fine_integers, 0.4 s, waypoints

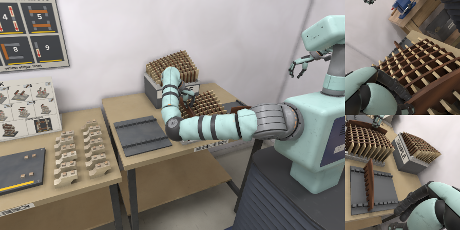R 394 -289 269, -1 0 -100, 77 64 0, 13, tips 13 26 105, 18 52 106, 3 52 106. L 515 266 124, 2 -5 -100, -5 100 -5, 2, tips 13 -32 104, 18 -46 105, 3 -47 105. Base. Camera -328 748 658, 77 -36 -52, -40 -92 4
39357,-28940,26901,-13266,-28423,38,1301,1277,2649,10474,1767,5215,10592,308,5204,10552,51527,26643,12430,-760,31209,-728,156,1280,-3219,10432,1844,-4577,10522,314,-4693,10514,0,0,0

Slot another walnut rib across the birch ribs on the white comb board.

39337,-28947,26910,-13269,-28429,50,1337,1277,2659,10473,1765,5221,10591,310,5210,10550,51555,26696,11704,-771,31206,-719,0,1435,-4323,10030,1757,-3894,10253,341,-4309,10341,1,2,0
